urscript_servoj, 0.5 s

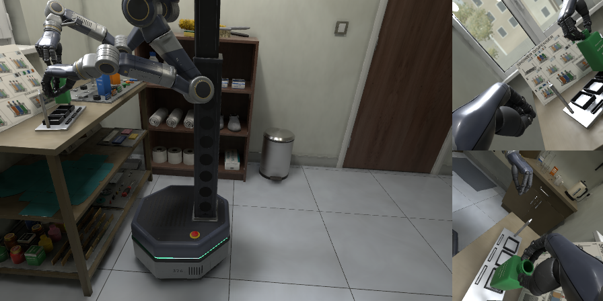R joints 15 57 -42 74 71 -96 -52, 509 -27 962, -1 1 -100, -4 100 1, 20, tips 15 30 124, 24 64 125, 6 65 125, -10 43 56, -22 42 51. L joints -2 -31 34 135 56 -51 -40, 371 259 933, 49 -8 -87, -85 14 -50, 0, tips 14 -47 122, 22 -51 125, 3 -49 124, -12 -51 122, -28 -53 110. Torso joints 577. Base. Camera -144 1173 1199, -5 -89 -45, -100 3 5
servoj([0.2628, 0.9873, -0.7256, 1.2950, 1.2436, -1.6758, -0.9010]) # right
rq_move(202) # right
set_thumb([0.015, 0.030, 0.124]) # right
set_index([0.024, 0.064, 0.125]) # right
set_middle([0.006, 0.065, 0.125]) # right
set_ring([-0.010, 0.043, 0.056]) # right
set_little([-0.022, 0.042, 0.051]) # right
servoj([-0.0344, -0.5435, 0.5847, 2.3498, 0.9778, -0.8814, -0.7061]) # left
rq_move(255) # left
set_thumb([0.014, -0.047, 0.122]) # left
set_index([0.022, -0.051, 0.125]) # left
set_middle([0.003, -0.049, 0.124]) # left
set_ring([-0.012, -0.051, 0.122]) # left
set_little([-0.028, -0.053, 0.110]) # left
set_torso([0.577])
set_base([0.000, 0.000, 0.0000])

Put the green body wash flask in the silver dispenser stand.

servoj([0.2747, 0.9228, -0.7368, 1.2819, 1.2019, -1.6171, -0.9207]) # right
rq_move(240) # right
set_thumb([0.017, 0.040, 0.121]) # right
set_index([0.022, 0.057, 0.123]) # right
set_middle([0.006, 0.060, 0.124]) # right
set_ring([-0.011, 0.043, 0.056]) # right
set_little([-0.021, 0.041, 0.051]) # right
set_thumb([0.019, -0.072, 0.107]) # left
set_index([0.019, -0.033, 0.116]) # left
set_middle([0.004, -0.042, 0.120]) # left
set_little([-0.028, -0.054, 0.110]) # left
